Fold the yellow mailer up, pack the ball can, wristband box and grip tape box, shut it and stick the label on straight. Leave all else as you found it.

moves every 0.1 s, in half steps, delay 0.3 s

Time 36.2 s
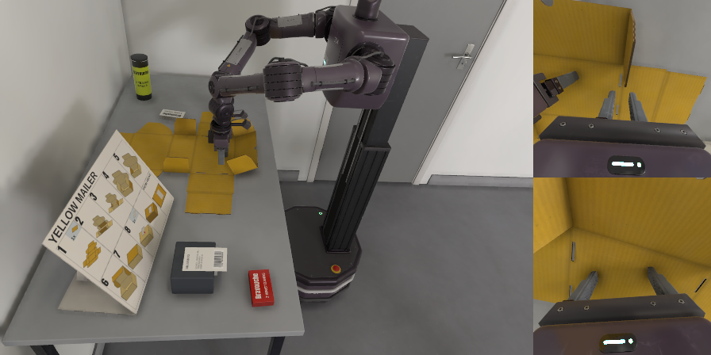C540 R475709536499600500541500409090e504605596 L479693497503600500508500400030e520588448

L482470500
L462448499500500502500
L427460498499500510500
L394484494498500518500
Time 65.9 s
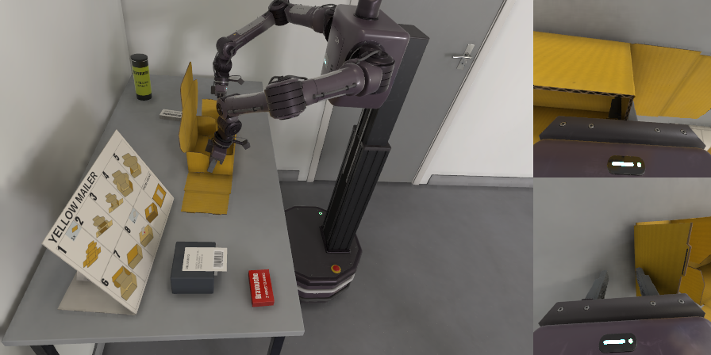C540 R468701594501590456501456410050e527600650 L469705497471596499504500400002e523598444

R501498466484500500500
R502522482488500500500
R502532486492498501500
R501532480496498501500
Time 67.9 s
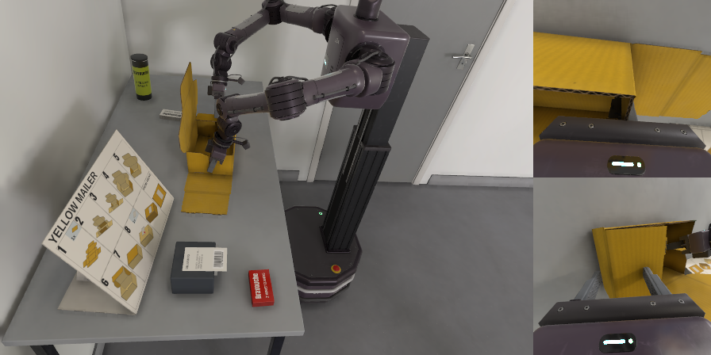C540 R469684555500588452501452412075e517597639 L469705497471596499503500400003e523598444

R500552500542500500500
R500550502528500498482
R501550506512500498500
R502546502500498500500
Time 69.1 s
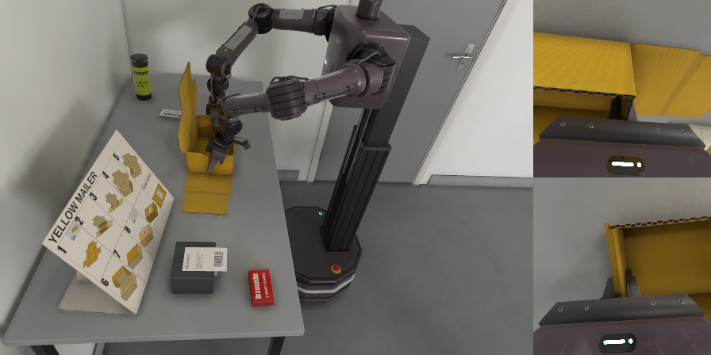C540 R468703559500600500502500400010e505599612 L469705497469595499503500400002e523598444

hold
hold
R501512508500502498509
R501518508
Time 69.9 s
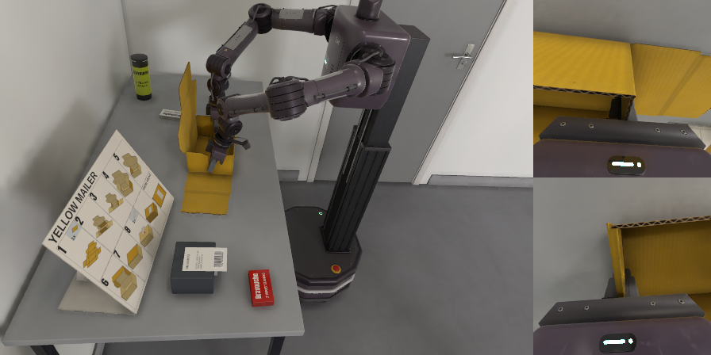C540 R468703559500600500502500400008e505599612 L469705497469595499504500400002e523598444

R501534510e499510494
R501538510
R501542510
R501546510
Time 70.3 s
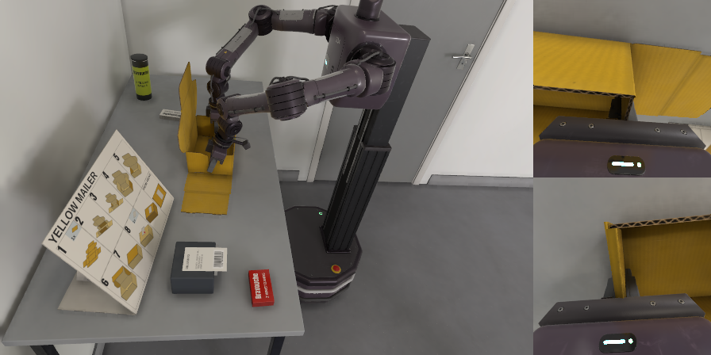C540 R468706559500600500502500400010e505601612 L469705497469595499504500400002e523598445

R501546510
hold
hold
hold
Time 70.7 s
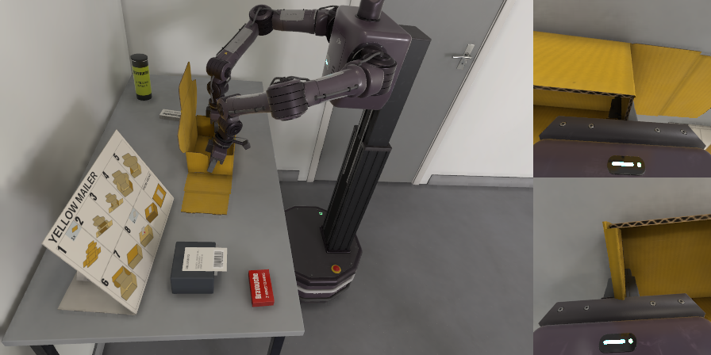C540 R468706559500600500502500400010e505600611 L469705497469595499504500400002e522599445

hold
hold
hold
hold
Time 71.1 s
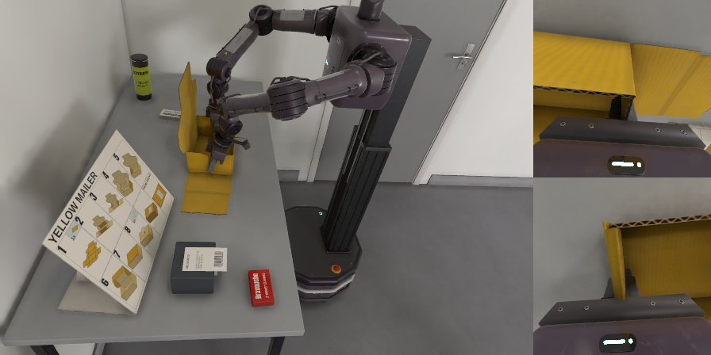C540 R468706559500600500502500400010e505600611 L469705497469595499504500400002e522599445

hold
hold
hold
R501548508
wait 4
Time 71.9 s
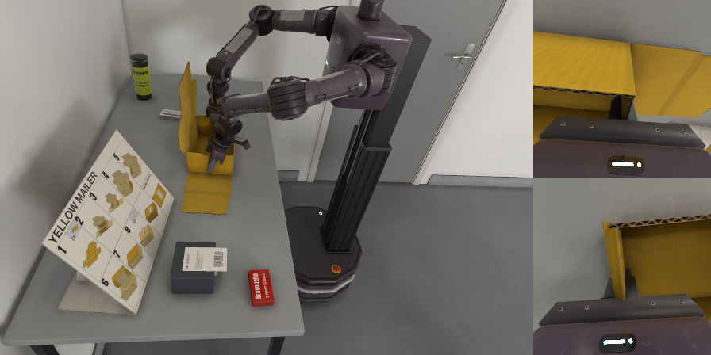C540 R468706559500600500502500400010e505600611 L469705497469595499504500400002e523599445

hold
hold
R501550510
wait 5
L494504501500500500500
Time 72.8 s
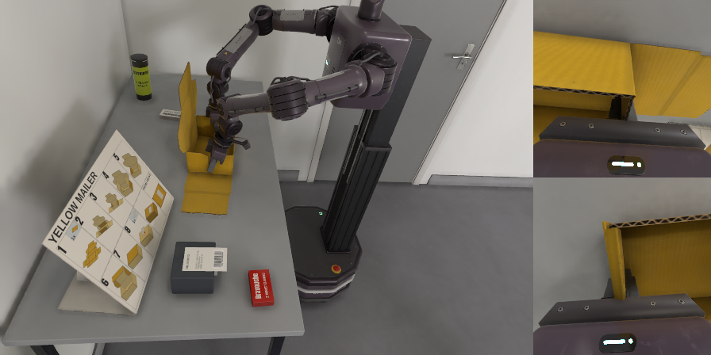C540 R468707559500600500502500400010e505601611 L469705497469595499504500400002e523599445

hold
hold
hold
L496502503
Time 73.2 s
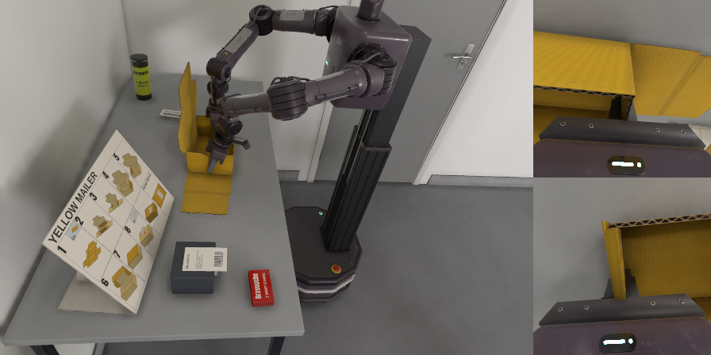C540 R468707559500600500502500400010e505601611 L469705496469595499504500400002e523599445

hold
hold
hold
R503542508499500496506 L496502503500500500528
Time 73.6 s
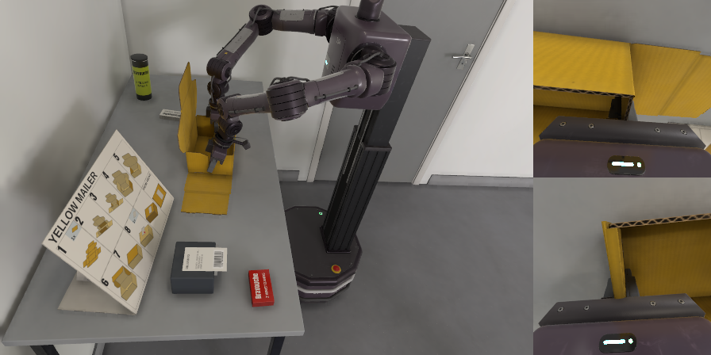C540 R468707559499600500502500400010e505600611 L469705496469595499504500400002e523599445

R503536508 L496496501499500496500
R503528506 L494466501500500482500
R503522506 L494428501501502466500
L496398501504504457500
R503522508 L498398488503504459528e486446528
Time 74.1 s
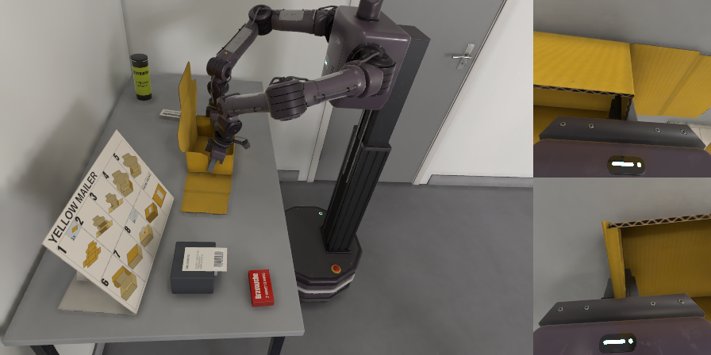C540 R468706559499600499501499400010e505600612 L468704496471596498504499400003e523598445

L503440449501502474500e502462498
L508488406498500488500e523486459
L511512382497500496500e531498447
L510516378e535498447
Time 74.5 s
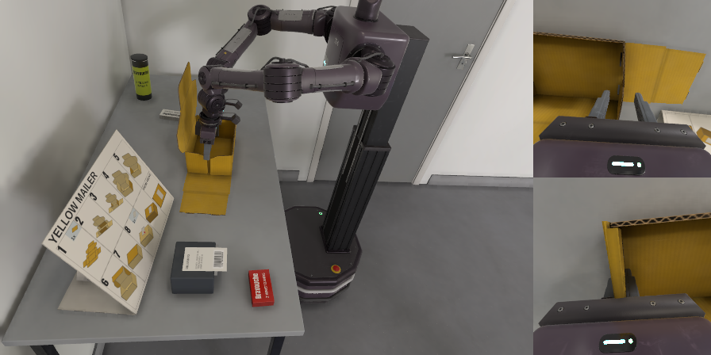C540 R468706559499600500501500400009e505600612 L467684494497600500501500400050e520588449

L509514382496500499500
L507516388
L504536395
L503556401
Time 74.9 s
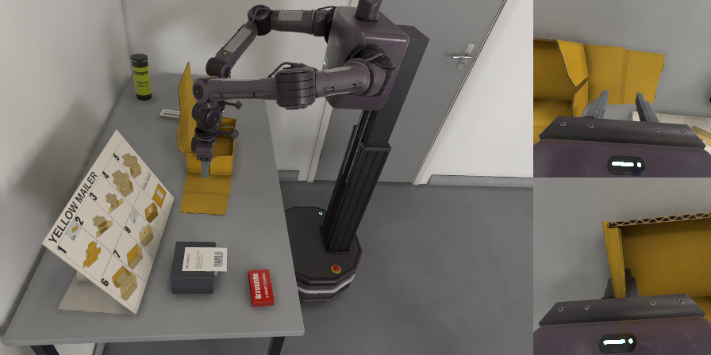C540 R468706559499600500501500400009e505600612 L469686468500600498501498400050e527586438

L502564405
L501564415e502530500
L501560447e493528509
L500554482
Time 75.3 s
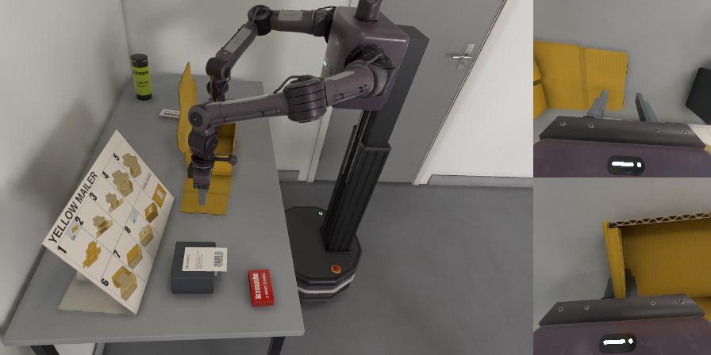C540 R468706559499600500501500400009e505600612 L470695444501600497501497400050e533590431

L500542500
L499526504
L499510504
hold
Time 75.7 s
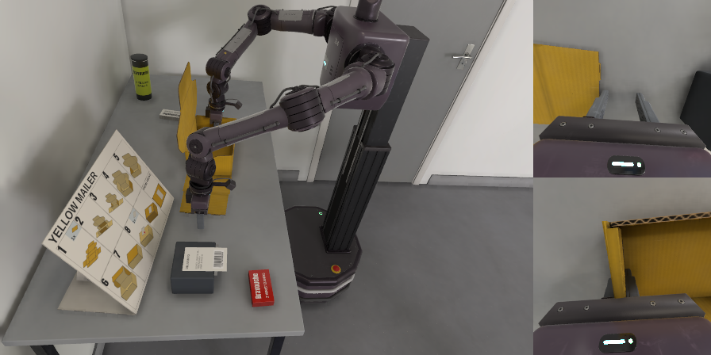C540 R468706559499600500501500400009e505600612 L471708434501600497501497400050e532596431

hold
L500506514
L499506522498500500500
L497502525
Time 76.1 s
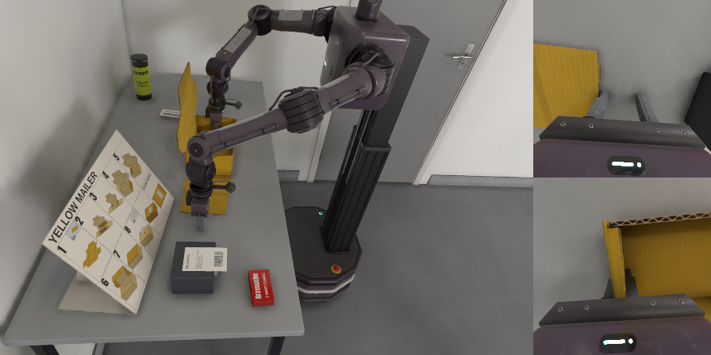C540 R468706559499600500501500400009e505600612 L470710435500600497501497400050e532598432

L499498520502500500500
L500484512506500499500
L498470512510500501500
L498464516512500500500
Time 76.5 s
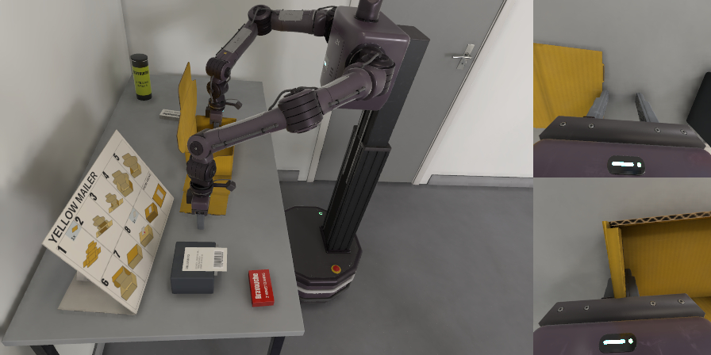C540 R468706559499600500501500400009e505600612 L470710437500600497501497400049e531598433

L499464522514500500500
L499458534524500501500
L499456551536502501500
R505522505500500498500 L499462569544502500500
